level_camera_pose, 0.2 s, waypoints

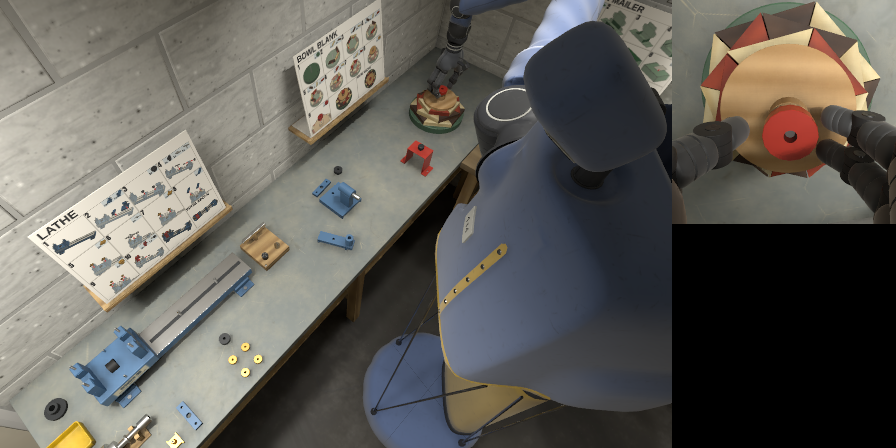R 434 1114 1359, 0 100 0, -83 0 -56, 56, tips 0 -40 176, 15 39 178, -15 38 178. Base. Camera 2106, 0 84 54, 100 0 0
R608778590500600500417500444056t500500500i500500500m500500500 B500500500

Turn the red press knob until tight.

R608778590500600500451500413055m500501500
